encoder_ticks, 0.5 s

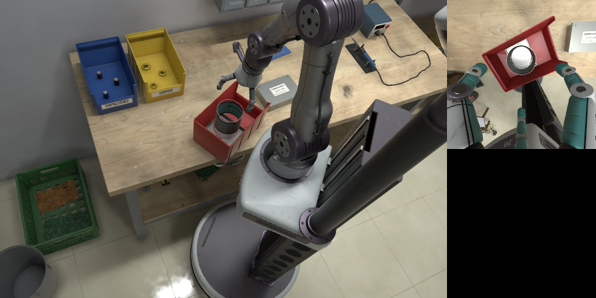R joints 41 8 144 17 121, 252 -166 263, 14 -13 -98, -94 -32 -10, 108, tips 0 -61 123, 52 30 123, -53 30 123. Torso joints 730. Camera 144 508 1052, 8 -51 -86, -92 -37 13
2514,2141,3681,2246,3423,108,0,-61,123,52,30,123,-53,30,123,730

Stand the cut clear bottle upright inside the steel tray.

done
